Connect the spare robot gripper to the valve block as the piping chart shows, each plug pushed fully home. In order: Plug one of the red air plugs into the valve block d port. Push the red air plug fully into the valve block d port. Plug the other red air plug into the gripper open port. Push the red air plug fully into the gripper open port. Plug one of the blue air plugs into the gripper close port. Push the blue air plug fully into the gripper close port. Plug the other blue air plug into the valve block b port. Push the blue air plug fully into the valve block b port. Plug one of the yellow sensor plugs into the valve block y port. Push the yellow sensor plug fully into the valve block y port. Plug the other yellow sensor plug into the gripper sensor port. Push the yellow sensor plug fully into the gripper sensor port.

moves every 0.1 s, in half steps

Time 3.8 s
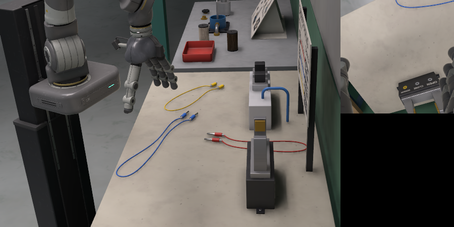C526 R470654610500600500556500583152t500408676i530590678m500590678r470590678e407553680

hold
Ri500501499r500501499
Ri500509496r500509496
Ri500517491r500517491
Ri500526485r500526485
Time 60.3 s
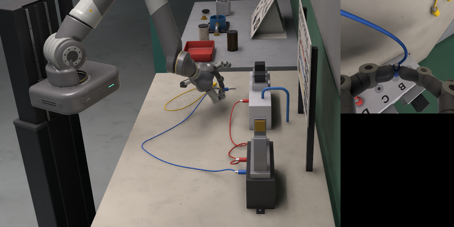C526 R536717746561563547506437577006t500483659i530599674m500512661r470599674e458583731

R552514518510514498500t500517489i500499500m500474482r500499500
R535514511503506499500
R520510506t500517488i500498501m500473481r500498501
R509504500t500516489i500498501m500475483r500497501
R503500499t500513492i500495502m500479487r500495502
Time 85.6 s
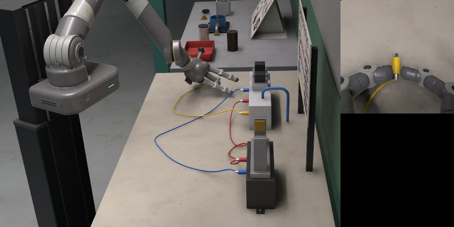C526 R527732791557573537568484429008t500482658i530624657m500514660r470625657e430601773

Rt500503500m500495500
Rt500499500m500499500
Rt500503498i500498502m500494496r500499501
R500498500t500504498i500495505m500493496r500497503
R500492500i500494505m500492496r500496504
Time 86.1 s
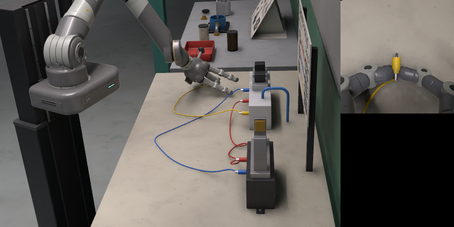C526 R527732791557573537568483429006t500483658i530622660m500512660r470623659e430601773

R498486499t500505498i500494505r500495504
R498480499t500506497i500495504m500491495r500495504
R500478500i500493505m500490495r500496503
R500472500t500507496i500493505m500489494r500497502
R501466498i500493505m500488494r500498501
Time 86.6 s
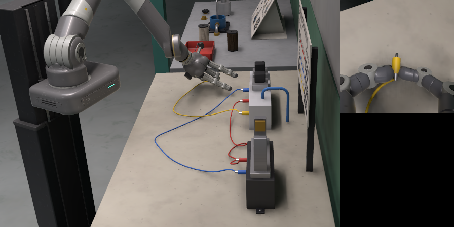C526 R527725792557573537568483429006t500483658i530612667m500512660r470611668e429596771

R499462497t500508496i500493505m500487493r500499500
R500462500i500493504r500501499
R499468502t500509495m500486492r500502499
R500476500i500496502r500503498
R500486500i500495503r500503498
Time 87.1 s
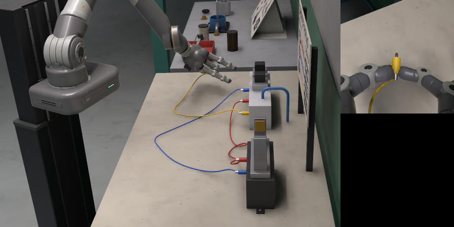C526 R527717791557573537568483429006t500483658i530603673m500512661r470606671e427588765

hold
R500500500
hold
hold
R499500493
R497500480499502502500e505492491
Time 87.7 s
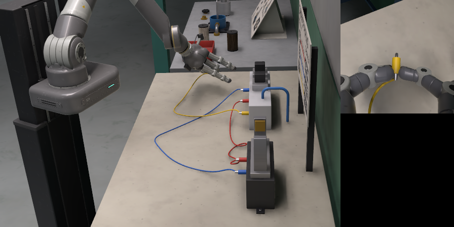C526 R527717791557573537568483429006t500483658i530599675m500512661r470606671e427588765

R496498452495506502500e503486486
R494498425493510501500e501484485
R491498401492512503500e502482483
R491498389489514503500e503482481
R490498382489514503500
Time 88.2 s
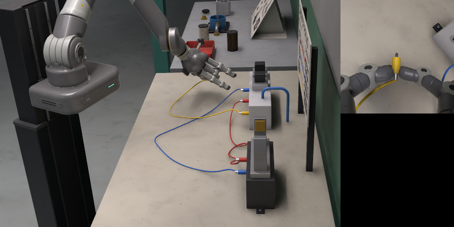C526 R525717769558577527562480424006t500483658i530599675m500512661r470606671e428584761

R491498380490516502500t500511494m500483490r500502499
R490498382488516501500t500509495i500499500m500486492r500501499
R489498383488516501500t500510495m500484491
R489498383488516501500t500512494m500482489e515496488
R490500382488516501500t500511494i500497501r500497502
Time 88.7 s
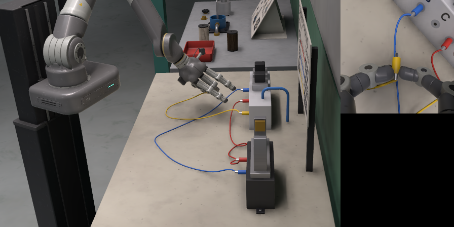C526 R523716739560579512552473419006t500483658i530598675m500512661r470607671e431582757

R492500383488516501500t500509495m500485492r500495503
R492500383488516501500i500497501r500496502
R490498382489516499500r500499500
R490498382488514498500m500485491r500499500e534520495
R489498383488514496500t500510495r500497501e539524494
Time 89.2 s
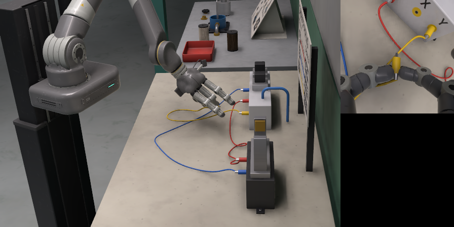C526 R521716703561579494538463415006t500483659i530594676m500512661r470603673e439585755

R489500383488516496500r500496502e544528494
R490500382488516496500r500495502
R492498383488516496500
R492498383488516496500r500496502
R490498382488516496500t500511494m500483490
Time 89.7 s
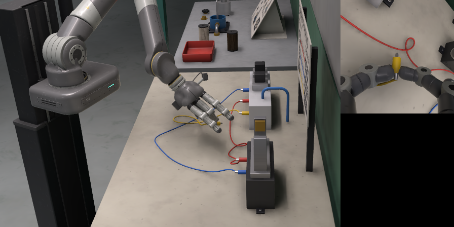C526 R519716670562575477525454415006t500483659i530594676m500512661r470596676e454594752

R490500382489514494500e563544470
R491500384489514494500t500510494m500485491e562546463
R490500382489514494500t500511494m500483490e562550460
R489498383489514492500e560554455
R489498383489514492500t500512493m500480488e558554449
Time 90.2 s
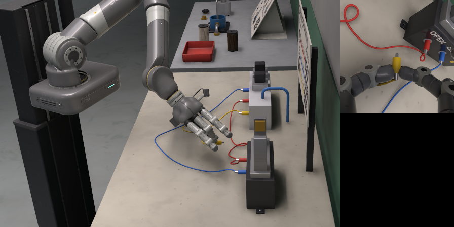C526 R518715637562569462511445417005t500483659i530594676m500512661r470595677e471607741

R490500382489514492500t500514491m500478485e556556446
R492500383489514492500t500516490m500475483e551558441
R493500381489514492500t500517489m500473481e547558437
R500504380489514492500t500519488m500471479e542560429
R508510382489512492500t500519487e537560429
